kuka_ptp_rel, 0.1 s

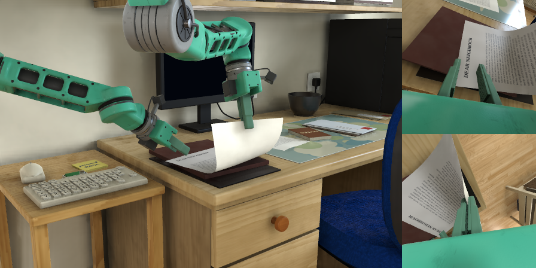R joints 16 -57 57 91 117 131 -10, 201 -357 109, -29 -19 -94, -78 -52 34, 1. L joints -72 -39 49 63 120 40 56, 246 -182 42, 62 -51 -59, -63 -77 0, 35. Torso joints 384. Base. Camera -870 -393 360, 96 14 -23, 14 -99 0

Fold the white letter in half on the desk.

R: GRIP(0.0)
L: PTP_REL {A1 -0.26, A2 0.23, A3 -0.58, A4 0.21, A5 -1.13, A6 -0.18, A7 1.27}
L: GRIP(38.0)
